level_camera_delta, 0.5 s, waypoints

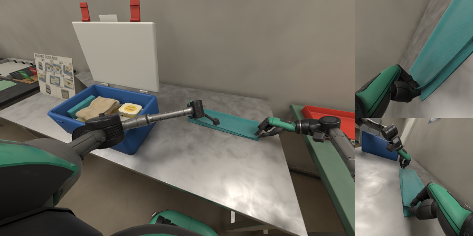R 386 482 358, -44 90 4, -60 -33 73, 0, tips 14 39 125, 17 51 126, 7 45 63, -10 43 56, -22 42 51. L 71 484 504, -30 91 28, -46 12 -88, 0, tips 18 -36 126, 22 -50 125, 4 -49 125, -12 -47 122, -28 -49 109. Base. Head 20 40. Camera 1333, -2 71 71, 100 3 0

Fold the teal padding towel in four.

R499501499500499500500t503526489i505476489m500500500r500500500l500500500 L499502498t500472489i497513495m501506497r500499500l500499500 B500500500
